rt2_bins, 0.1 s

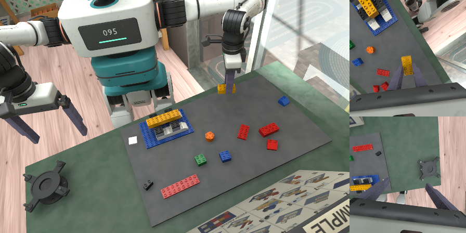R 495 -154 237, 0 0 -100, 0 -100 0, 128. L 298 395 116, 0 1 -100, -98 17 0, 30. Base. Camera 895 177 718, -64 0 -77, 13 99 -10

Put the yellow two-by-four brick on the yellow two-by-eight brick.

0 128 128 128 128 128 128 0 133 107 128 128 128 135 255 128 128 128
